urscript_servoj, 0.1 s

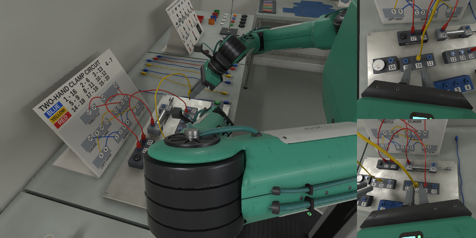R joints 57 39 -65 128 39 -90 60, 544 -109 180, 57 15 -81, 26 -96 0, 12. L joints 101 35 -127 126 38 -55 94, 534 110 105, 53 -19 -83, -33 -95 0, 26. Torso joints 654. Base. Camera 377 616 684, 22 -73 -65, -96 -29 -1
servoj([0.9969, 0.6812, -1.1318, 2.2338, 0.6833, -1.5776, 1.0488]) # right
rq_move(227) # right
servoj([1.7627, 0.6156, -2.2157, 2.1936, 0.6663, -0.9667, 1.6392]) # left
rq_move(195) # left
set_torso([0.654])
set_base([0.000, 0.000, 0.0000])

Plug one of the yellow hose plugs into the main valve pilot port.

servoj([0.9890, 0.6068, -1.1663, 2.1731, 0.6266, -1.5696, 1.0597]) # right
rq_move(255) # right
servoj([1.8507, 0.6855, -2.1593, 2.2707, 0.8910, -1.0244, 1.5424]) # left
set_torso([0.649])
set_base([0.000, 0.000, -0.0001])
